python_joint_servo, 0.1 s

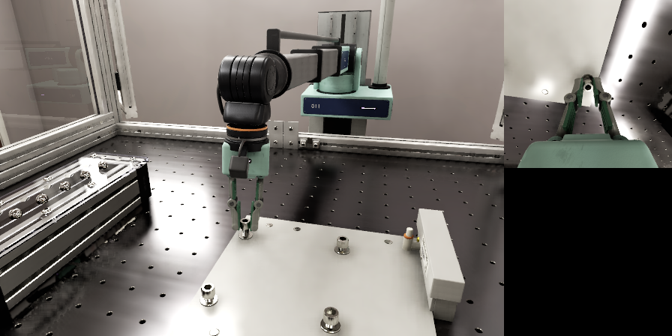R joints 2 94 296 292 -1 -89 163, 1117 -43 42, 10 -2 -99, 25 -97 4, 17. Torso joints 548. Base. Camera 1622 137 356, -88 -29 -38, -30 95 -3
arm.servo_j([0.037, 1.648, 0.296, 0.292, -0.017, -1.546, 2.853])
arm.gripper.move(0.017)
torso.move(0.548)
base.move(0.000, 0.000, 0.000)

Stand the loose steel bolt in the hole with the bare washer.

arm.servo_j([0.037, 1.648, 0.297, 0.292, -0.015, -1.551, 2.963])
arm.gripper.move(0.027)
